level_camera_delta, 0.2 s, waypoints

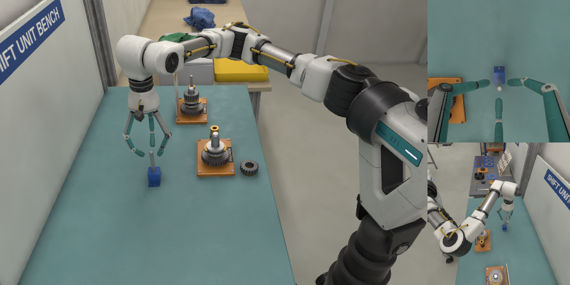R -178 601 736, 0 100 0, -88 0 47, 42, tips 0 -27 199, 24 13 199, -23 14 199. Base. Camera 723, 0 62 79, 100 0 0

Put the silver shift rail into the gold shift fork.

R500518500500500500491t500501500i499500500m501499500 B500500500
